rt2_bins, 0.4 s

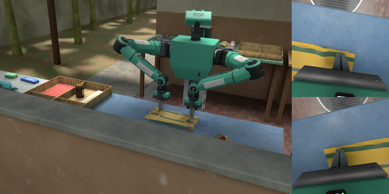R 442 -108 21, 0 0 -100, 1 100 0, 3. L 445 117 15, 0 -1 -100, 2 100 -1, 3. Base. Camera 2109 487 903, -84 -36 -41, -40 92 2

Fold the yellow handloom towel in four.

0 127 130 125 128 128 128 248 127 131 128 128 128 128 248 128 128 128
